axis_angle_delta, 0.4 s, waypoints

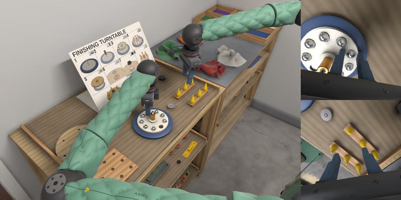R 740 -90 134, 0 0 -100, 93 -36 0, 48. L 742 133 51, 0 1 -100, 75 -67 -1, 27. Camera 162 564 761, 59 -45 -67, -61 -80 0

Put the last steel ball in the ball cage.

right position: 0.0 0.0 0.0
left position: -0.9 1.4 6.3; rotation: 0.01 0.97 0.24 0.1; gripper: 3.4
